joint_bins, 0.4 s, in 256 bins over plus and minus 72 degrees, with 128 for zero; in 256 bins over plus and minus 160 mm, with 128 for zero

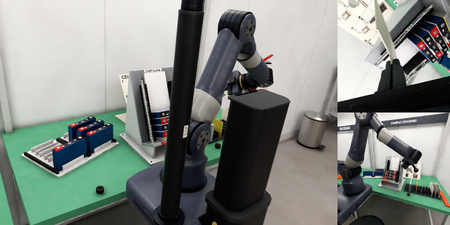R joints 82 33 89 61 86 5, 305 -368 320, 84 32 -45, -55 46 -70, 2. Torso joints 506. Base. Camera -506 548 704, 71 -58 -40, -60 -80 8

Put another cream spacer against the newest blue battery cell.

124 122 149 130 130 91 1 128 128 128 128
